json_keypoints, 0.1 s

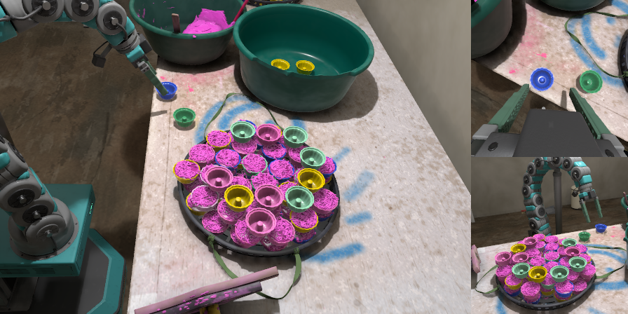R 367 230 822, 44 17 -88, 38 -92 1, 80. Camera 454 -665 1475, 12 68 -72, 99 -7 10
{"arm": {"points": [314.3, 208.6, 927.5, 348.0, 275.7, 821.4, 386.4, 183.4, 822.3]}}

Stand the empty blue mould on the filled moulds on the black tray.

{"arm": {"points": [316.5, 225.7, 924.8, 349.9, 294.0, 819.3, 388.8, 201.8, 819.4]}}
